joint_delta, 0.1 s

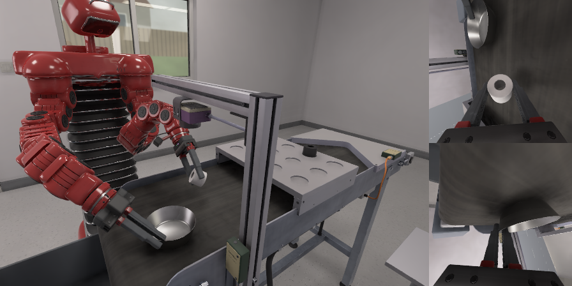R joints 22 29 -14 3 37 -20 -29, 864 -19 856, 56 59 -59, -55 79 27, 6. L joints 14 15 -35 28 -63 -34 64, 708 170 880, 71 1 -71, -70 -9 -71, 49. Torso joints 479. Camera 1246 -134 1235, -77 53 -35, 56 83 2

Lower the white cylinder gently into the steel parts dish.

R499500500500500500499501 L491497487499498507620490
